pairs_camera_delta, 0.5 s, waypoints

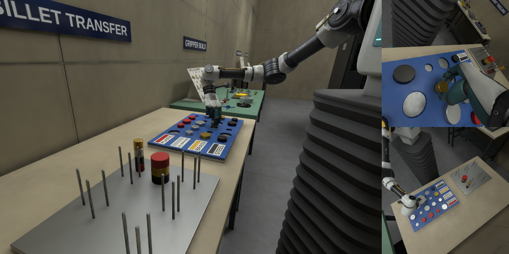R 119 -29 965, -3 94 34, 22 34 -92, 26, tips 15 25 125, 24 66 126, 6 65 126, -10 43 56, -22 41 51. Base. Camera 339, 3 -94 -34

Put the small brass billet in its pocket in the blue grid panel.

position x=-1 y=+4 z=+0 grip=-15 thumb thumb_x=+1 thumb_y=+21 thumb_z=-6 index index_x=-2 index_y=-11 index_z=-3 middle middle_x=+0 middle_y=-10 middle_z=-4 ring ring_x=-1 ring_y=+0 ring_z=+0 little little_x=+0 little_y=+0 little_z=+0 | base forward=+0 left=+0 turn_left=+0.0
